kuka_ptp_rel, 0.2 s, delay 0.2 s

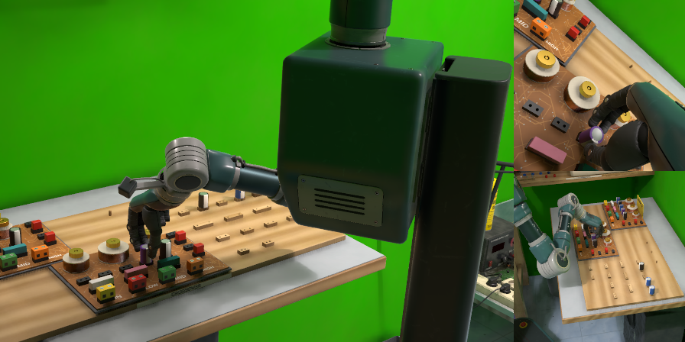R joints 8 35 -29 123 0 -96 68, 451 -198 58, 1 0 -100, 85 -53 1, 19, tips 15 29 125, 24 63 125, 7 63 125, -10 43 56, -22 42 51. Torso joints 785. Base. Camera -150 931 705, 31 -88 -36, -94 -35 4

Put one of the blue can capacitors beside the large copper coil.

PTP_REL {A1 -2.23, A2 5.12, A3 5.96, A4 0.20, A5 5.68, A6 3.28, A7 -1.73}
GRIP(32.0)
SET_index({index_x -1.0, index_y -1.2, index_z -0.1})
SET_ring({ring_x 0.0, ring_y -2.1, ring_z 4.5})
SET_little({little_x 0.2, little_y -0.4, little_z 4.3})
